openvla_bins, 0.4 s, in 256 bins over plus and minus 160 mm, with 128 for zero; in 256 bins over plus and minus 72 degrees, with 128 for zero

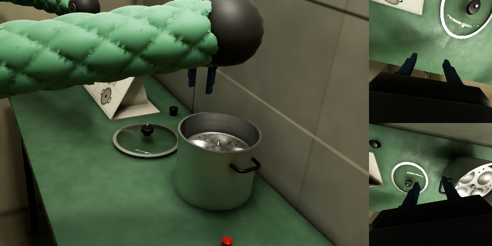R 46 -108 1259, -8 89 46, 75 35 -57, 56. L -300 -143 1320, -7 89 46, 48 43 -76, 66. Base. Camera 1485, 7 -88 -46

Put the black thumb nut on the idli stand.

112 124 195 128 122 125 129 128 128 128 128 128 128 152 128 128 128
